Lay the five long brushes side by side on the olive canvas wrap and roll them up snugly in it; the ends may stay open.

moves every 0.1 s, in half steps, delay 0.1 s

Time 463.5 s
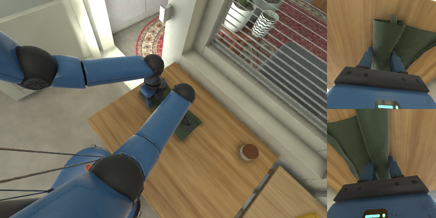C563 R522667321494600506424499435040e484585256 L504666342505600494576500564047e432586317

R500540500500500500509 L500540500500500500509
hold
R498540499500500500497
hold
hold
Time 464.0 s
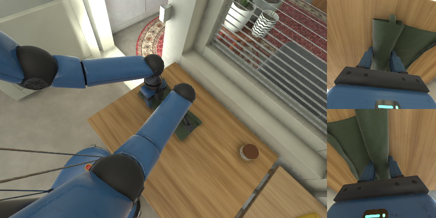C563 R522667321494600506424499435039e484585256 L504666342505600494576500564047e432586317

R500540500
hold
hold
R500540500500502500496
R500540500500502500509
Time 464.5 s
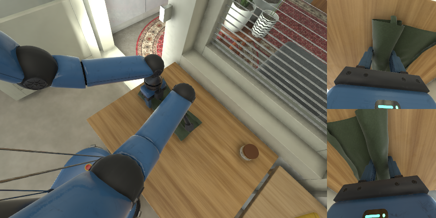C563 R522667322494600506424499435036e484585256 L504666342505600494577500564047e432586317

hold
R500540500500500500500
R498540499500500500509
R497540501500500500509 L501540498500500500509
hold
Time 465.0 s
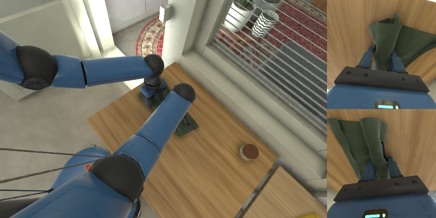C563 R522667321494600506424499435037e484585256 L504666342504600494576500564047e432586317

L501540498500500500497
R500540500500500500509
hold
L500538500500500500509
L500538500500500500497
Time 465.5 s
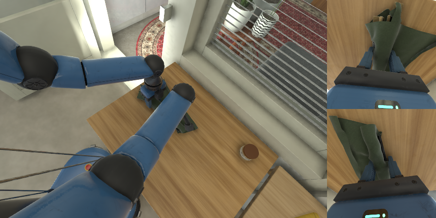C563 R522667321494600506424499436038e484585256 L504666342504600494576500564044e432586317

hold
hold
hold
hold
hold
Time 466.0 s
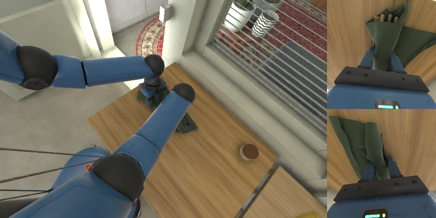C563 R522667321494600506424499435037e484585256 L504666342505600494576500564043e432586317

hold
hold
L500540500500500500497
L500540500500500500496
hold
hold
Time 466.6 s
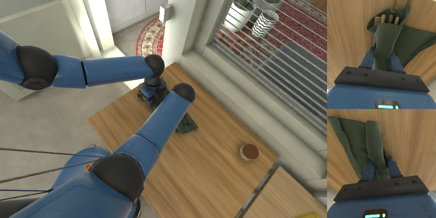C563 R522667321494600506424499435037e484585256 L505666342505600494576500565041e432586317

hold
R500540500500500500497 L498540499500500500496
R500540500500500500496 L498540499500502500509
R500538500500500500509 L498540499500502500497
R500538500500500500497 L498540499500500500496
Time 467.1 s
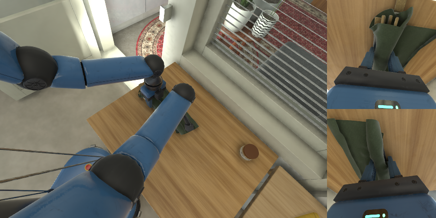C563 R522667321494600506424499435035e484585256 L504666342505600494576500564040e432586317

L498540499499500502509
L500540500499500502509
L500540500
L498540499500502500497
L498540499500502500496
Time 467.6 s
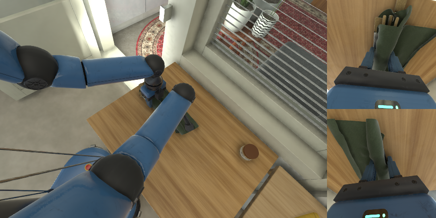C563 R522667321494600505424499435034e484585256 L504666342504600494576500565040e432586317

R501540503500502500503 L498540499500500500514
R501538503 L500540500500500500506
hold
hold
L500538500
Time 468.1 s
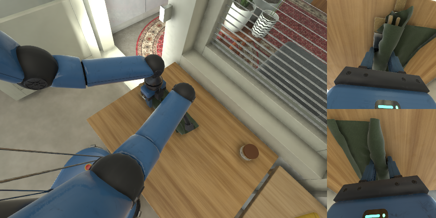C563 R522667322494600505424499435034e485584256 L504666342504600494577500564047e432586317

hold
hold
hold
hold
hold
hold
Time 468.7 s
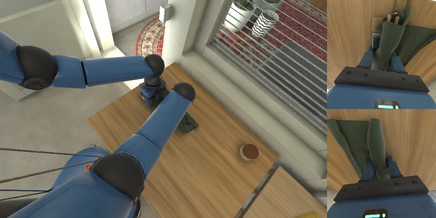C563 R522667322494600505423499436037e485584256 L504666342505600494577500564046e432586317

hold
hold
hold
hold
hold
hold
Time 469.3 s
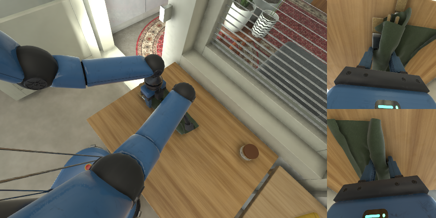C563 R522667322494600505423499436037e485584256 L504666342505600494577500564046e432586317

hold
hold
hold
hold
hold
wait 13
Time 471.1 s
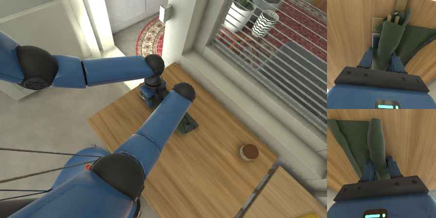C563 R522667322494600505423499436037e485584256 L504666342505600494577500564046e432586317

hold
hold
hold
hold
hold
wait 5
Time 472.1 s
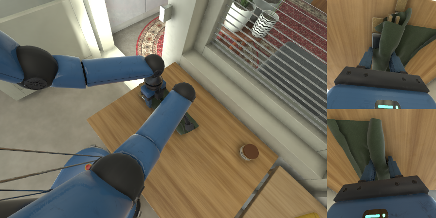C563 R522667322494600505423499436037e485584256 L504666342505600494577500564046e432586317

hold
hold
hold
hold
hold
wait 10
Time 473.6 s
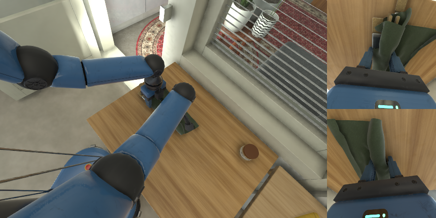C563 R522667322494600505423499436037e485584256 L504666342505600494577500564046e432586317

hold
hold
hold
hold
hold
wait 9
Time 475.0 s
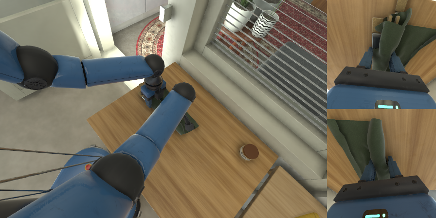C563 R522667322494600505423499436037e485584256 L504666342505600494577500564046e432586317

hold
hold
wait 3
R498538499500500500517 L498538499500500500514
R499536497500500500521 L498538499500500500518
R499532497 L498534499
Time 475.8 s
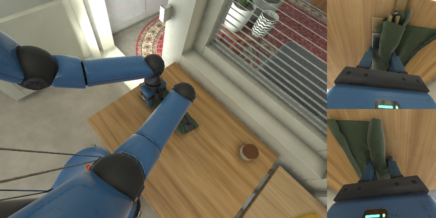C563 R522667322494600505423499436037e484584256 L504665342505600494577500564046e432586317

R499526497500500500523 L498528499500500500520
R497516497 L498518499
R498506499 L500508500
R500498500 L501498498
R502494501500500500506 L501492498500500500504
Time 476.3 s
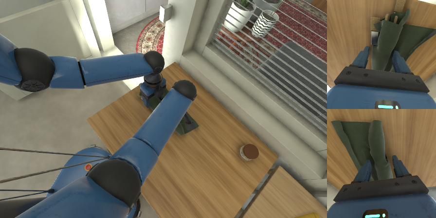C563 R521661321494600506423499436060e483586254 L504661342505600494577500564066e430587316

R502492501 L501496498
R503494499502500501500 L498504499498500499500
R508512490503500503500 L490518509494500498500
R514530480506500507505 L484532519493500495504
R522536470510500508500 L478538530490500492500
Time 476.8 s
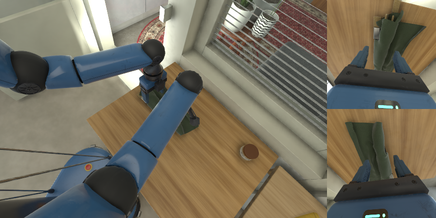C563 R522650320493600507423499436066e482588251 L503650343506600493577500564070e427589316

R528538462513500510504 L473536537487500489500
R529542458515500512500 L471538540485500488500
R532544457516500515500 L469542541485502488504
R532548457518500515500 L468544543484502487500
R531550459518502514504 L470546544484500487500
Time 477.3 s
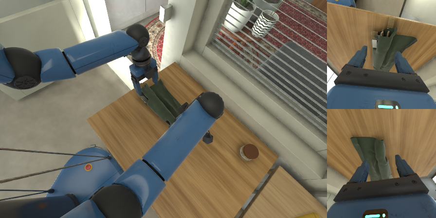C563 R530650310483597519424499436075e484590242 L496650353516597481577500564078e421590320

R531554460518502514500 L472548543484500487500
R529556464516500513500 L474550539484500487500
R526556467515500512500 L476550534487500489500
R522556472515500512500 L480550529489500489505
R517556479511500511500 L485550522490500492500
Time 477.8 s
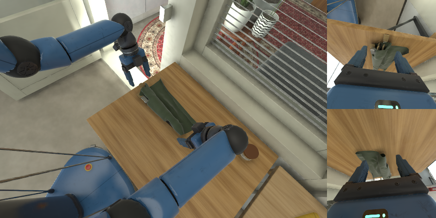C563 R538654300471589535423500436079e489590237 L488653364527590466577501563078e418589328

R512552485508500507500 L487550516492500493500
R507546492 L492546510
R501542496502500501500 L499540504500500500505
L500538500500500500497
hold
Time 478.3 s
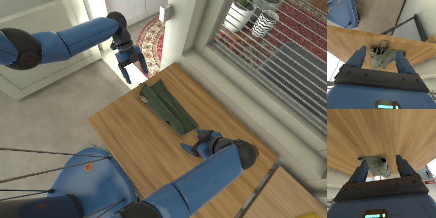C563 R541657296465584541423500436079e494588236 L486655368532587461577500563083e417588332

hold
L500540500500500500507
hold
hold
hold
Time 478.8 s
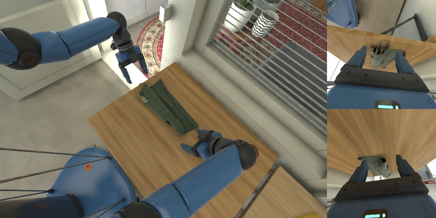C563 R541657296465584541423500436079e494589236 L486654368532586461577500563080e417588332

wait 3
R499534508496500494495 L507536498505500504494
R499528519493500491487 L517532496510500506486
R497528529490500487500 L524530492515500506500
R499528534487502484478 L530528488517500507482
R499528540487502480500 L539528488520498510500
